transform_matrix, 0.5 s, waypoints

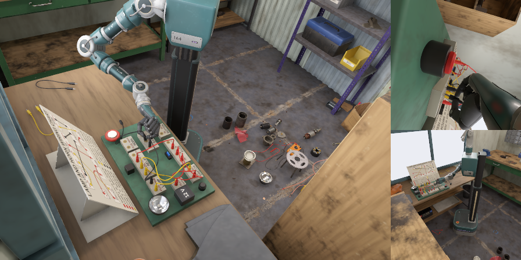R 470 -52 852, 92 -13 -38, 19 97 13, 0, tips 18 35 106, 19 56 108, 7 45 63, -10 43 56, -22 42 51. Base. Camera 1211 182 1791, -67 -3 -74, -19 97 14
matrix: -0.351 0.186 0.918 0.470 0.187 0.974 -0.126 -0.052 -0.918 0.127 -0.377 0.852; gripper: 0.000; thumb: 0.018 0.035 0.106; index: 0.019 0.056 0.108; middle: 0.007 0.045 0.063; ring: -0.010 0.043 0.056; little: -0.022 0.042 0.051
base: 0.000 0.000 0.000

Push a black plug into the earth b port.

matrix: -0.351 0.186 0.918 0.471 0.187 0.974 -0.126 -0.051 -0.918 0.127 -0.377 0.850; thumb: 0.019 0.040 0.104; index: 0.019 0.052 0.106; middle: 0.007 0.044 0.063; ring: -0.010 0.043 0.055; little: -0.021 0.042 0.051
